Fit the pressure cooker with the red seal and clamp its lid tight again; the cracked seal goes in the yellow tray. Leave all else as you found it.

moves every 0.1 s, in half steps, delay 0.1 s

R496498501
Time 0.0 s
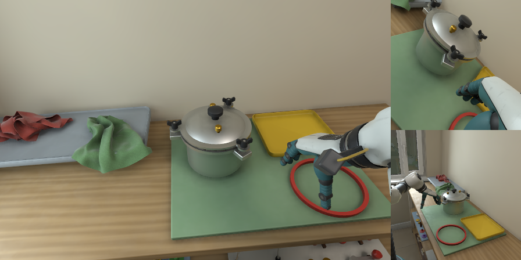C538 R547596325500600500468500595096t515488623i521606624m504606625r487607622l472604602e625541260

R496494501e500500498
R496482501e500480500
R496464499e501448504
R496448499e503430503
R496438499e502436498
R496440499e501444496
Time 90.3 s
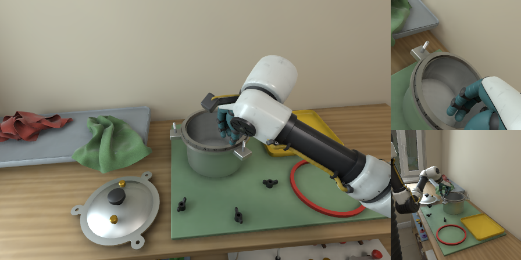C538 R513596361500600500469500595020t515529624i524564626m506564625r490540566l479539559e580574289

R500544508
R499534504
R498518500
R498506498
hold
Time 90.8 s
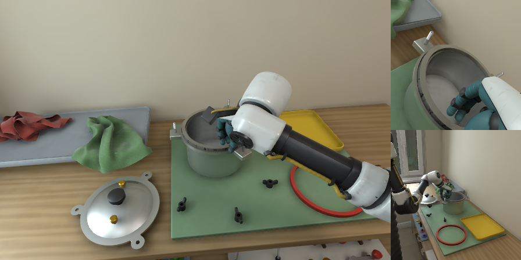C538 R514604362500600500469500595020t515529624i524564626m506564625r490540566l479539559e580575288

hold
Rt500505500i500494500m500495500
hold
Rt500505500i500494500m500494500
Rt500499500i500493500m500494500
Ri500494500m500494500
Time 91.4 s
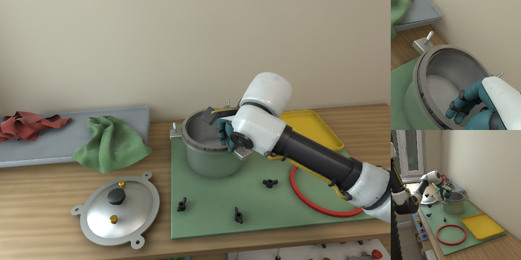C538 R514604362500600500469500595010t515532625i524558626m507558626r490540566l479539559e580574288

Rt500507498i499496498m500497498
Rt501512497i499495497m499496497r500500499l500500499
Rt501513497i499495498m499496498r500500498l500500498
Ri499494498m499495498r500500497l500500497
Rt501511497i498492497m500493497
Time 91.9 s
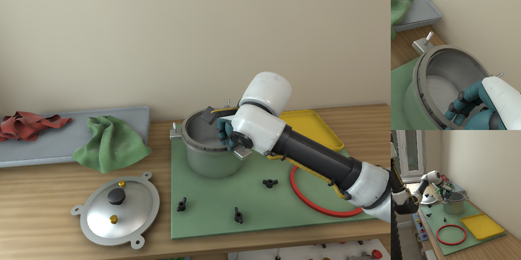C538 R513604363500600500469500595006t515535624i524556626m506557625r490540564l479539558e580574288

Rt501512497r500501498
R500498498t501513496i498491497m500492497r500501498l500501499
Rt501514495m499492496
R500496498t501515495i498490496l500501499
R500494498508500502500t501516494m499491495r500500499
R501492496523500507500t502517494i497489496l501500499
R501488494535500510500t502519493m499490495
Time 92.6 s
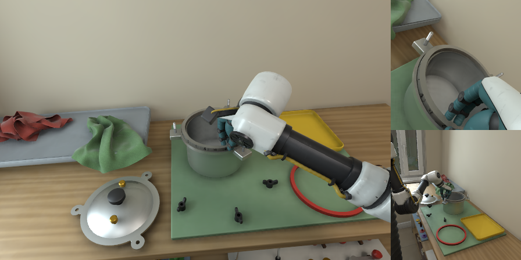C538 R514603363498600505470495595005t515535624i524555625m506555625r490541561l478540555e581575286

R501484494538500513500t502521492r500500499
R501482496531500509500t502522492i498489496l500500499
R501486496517500506500t503522492i498488495m499489495
R499490496t503522491i498487494m500488494r499501499
hold
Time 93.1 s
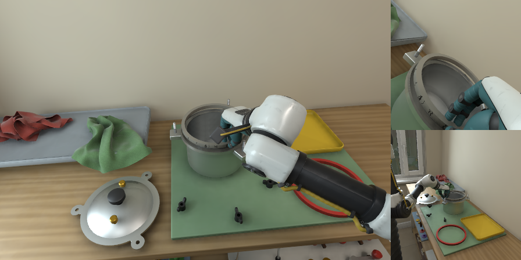C538 R514601363492597524471474592004t514536624i524555626m505556626r490541560l479540554e585576277

Rt503524490i497486493m499487492r500501499l500500499
hold
Rt504526489i496486494m498485492r500500499
hold
R499496494t505528487i496485493m500484491r500500499l500501499
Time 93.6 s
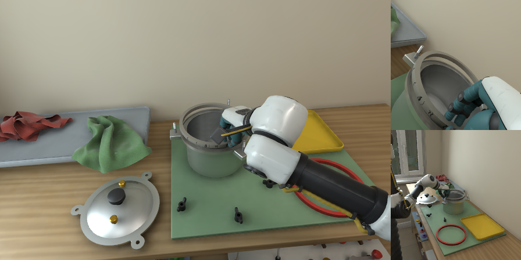C538 R514601362492597524471474592004t514537624i524555625m506557625r490542559l478540553e585576277

R500496490
R501498486t505529486i496483492m497483490r500501499
R501500488500500500500t505530486m495483490
R499502496489500495500t506531485m497482489r500500499
R498504502477500493500t507532484i498480491l500500499
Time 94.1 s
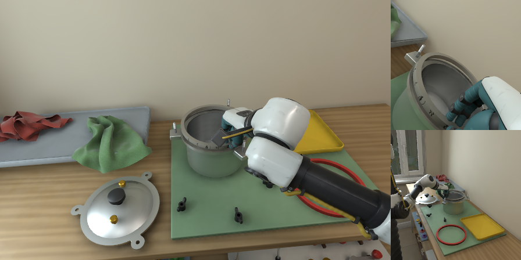C538 R514601360492597524471475592004t514537624i521556626m503555625r490543558l478541552e585576276

R496504507466500488500t505533483i498479490m500484491r500500499
R496506507462500487500t503526488i499483492m498487493
R497500503474500490500t500509497i500495498m498495498
R498498500487500495500t499499500i498502500m499501500r500500501l500500501
Rt499498499i499504500m500504500
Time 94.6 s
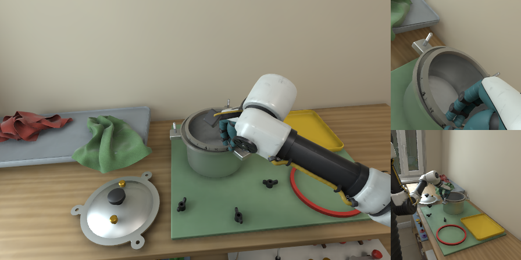C538 R514603361500600501470499595005t516535624i523556625m506555625r490543557l478541551e581575287

Rt500496499i500506500m500506500
Rt500491500i500511500m500512500r500500502l501499503
Rt500493501i501508500m500509501l500499503
Rr500497504l501498505
Rr500499504
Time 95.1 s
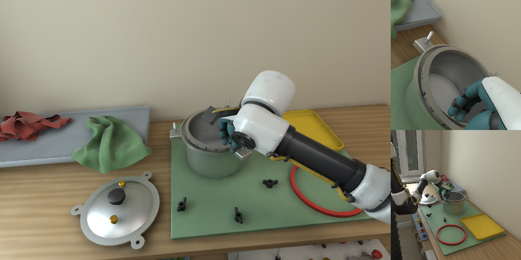C538 R514602361500600500470500595025t515527624i522567625m506567625r490542559l478540555e581575287

Ri501500500l501499504
Rt500501500r500500502l500500502
Rr500500502l500500502
Rr500500502
Rr500500502
R502498498
R509498496r500499501
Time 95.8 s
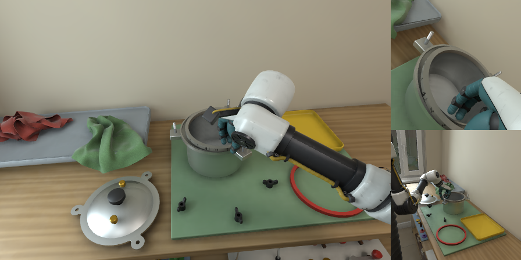C538 R514602361500600500470500595025t515527624i523567625m506567625r490541565l478539560e581575287

R512498494
hold
hold
hold
Rt500505500i500495500m500495500
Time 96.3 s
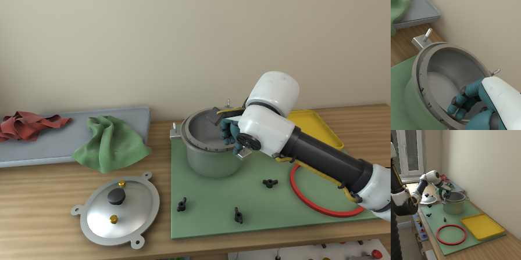C538 R516603360500600500470500595025t515527624i523567625m506567625r490540566l478539560e583574287

hold
Rt500505500i500495500m500495500
Rt500505500i500495500m500495500
Ri500495500m500495500
Rt500504500i500495500m500494500
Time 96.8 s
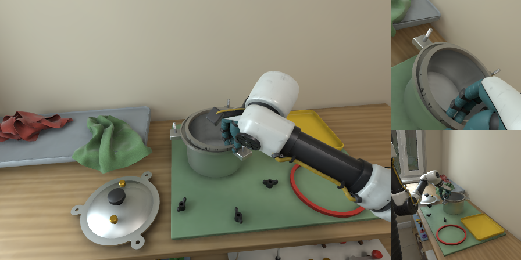C538 R516603360500600500470500595010t516534625i524559626m506560626r490540566l478539560e583574287

Rt499505500i500494500m500494500
Rt500501500i500499500m500499500
R500498498t501514495i499493497m500493496r500500499l500500499
Rt503527487i497487494m499487492r500500497l501500497
Rt505536480i496482491m499482489
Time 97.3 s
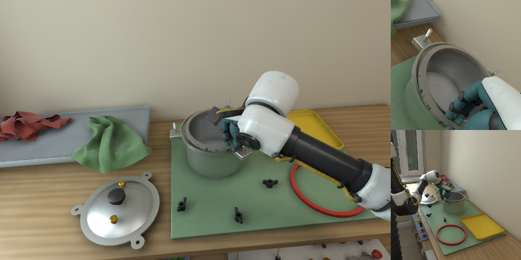C538 R516603360500600500470500595004t515537624i523556625m506556625r490540564l479539558e583574287

Rt505535481r500500497l501501497
Ri497482492r500500497l501500497
Rr500500497l500500498
R498496498508500502500m503484491r500500497l500500498
R499496496519500506500
